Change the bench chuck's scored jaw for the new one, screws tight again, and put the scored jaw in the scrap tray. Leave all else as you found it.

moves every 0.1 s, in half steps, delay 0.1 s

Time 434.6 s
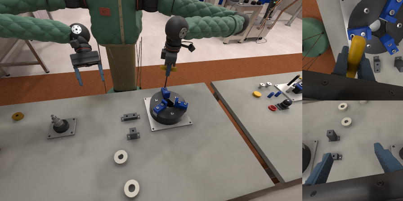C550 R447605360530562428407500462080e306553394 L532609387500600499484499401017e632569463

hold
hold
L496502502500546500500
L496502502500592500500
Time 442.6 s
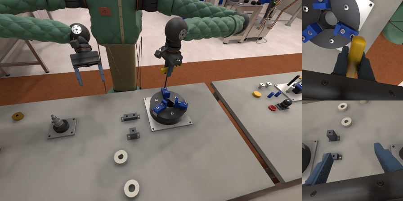C550 R447605360530562428407500462080e306553394 L532610387500600500463500593017e632569463

L498502503503580499500
L499502506502568501500
L500502504502562501500
L498502503503560499500
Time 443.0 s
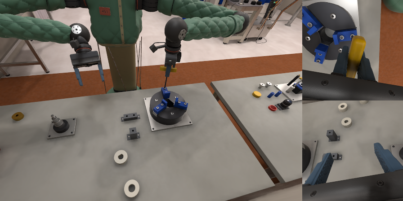C550 R447605360530562428407500462080e306553394 L532610387500600500519501598017e632569463

L498502503503558499500
L498502503503558499500e498502492
L500502504503560499500
L500502504501558498500
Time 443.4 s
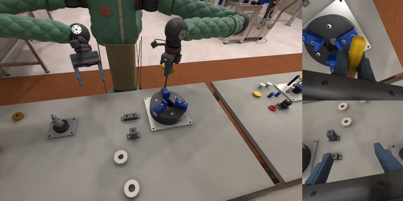C550 R447605360530562428407500462080e306553394 L532610387500600500559500581017e632569463

L500502504501558498500
L498502503503560499500
L498502503503560499500e495500488
L498502503501558498500
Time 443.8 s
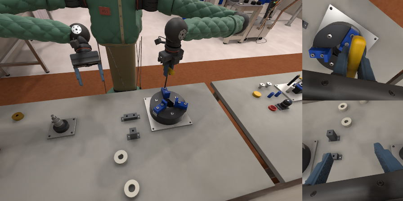C550 R447605360530562428407500462080e306553394 L532610387500600500587500549017e632569463

L500502504501544498500
L499496502500488500500
hold
hold
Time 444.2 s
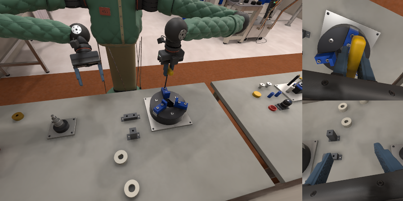C550 R447605360530562428407500462080e306553394 L532610387500600500592500540017e632568463

hold
hold
L496494502501504498500
L496492502501508498500
L498488503500506500500
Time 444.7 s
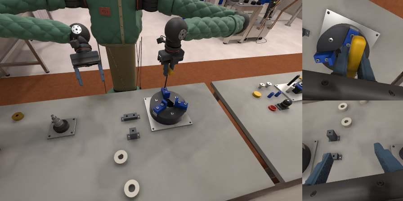C550 R447605360529562428407500462080e306553394 L532610387500600500592500539017e632568462

L499482502
L499476502
L496472500500498500500
L489466491500492500500
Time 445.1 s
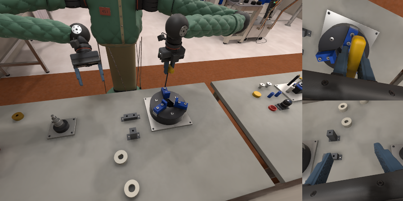C550 R447605360530562428407500462080e306553394 L532606387500600500593500537017e632567462

L481462477500484500500
L469474457500472500500
L456492440500460500500e458502420
L446506425501450498500e449506408
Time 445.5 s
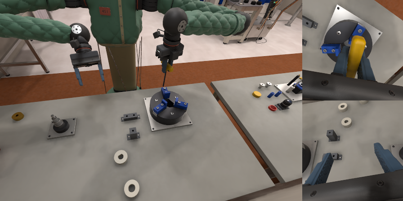C550 R447605360529562428407500462080e306553394 L527601380500600500586500552017e629566455

L439510414498442499500
L438512411498440499500
L438514411498440499500
L438514411498440499500
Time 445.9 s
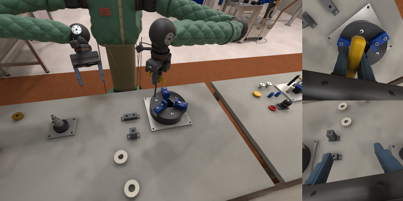C550 R447605360529562428407500462080e306553394 L515604361500600501556499583017e618568436

L438512411498438499500
L440512412497440501500
L440512412497440501500
L446514418498444499500
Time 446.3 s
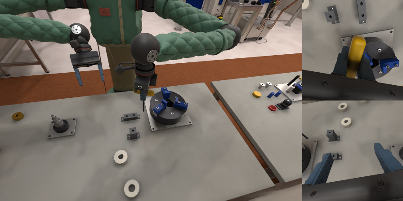C550 R447605360530562428407500462080e306553394 L502607341500600501513499599017e602570419

L450518427498450499500
L462530446497462501500
L478538466497476501500
L492536486498488499500
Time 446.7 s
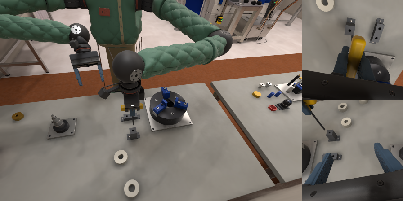C550 R446605360530562428407500462080e306553394 L492613327500600501480499598017e589573408

L501526498
L503512502
hold
hold
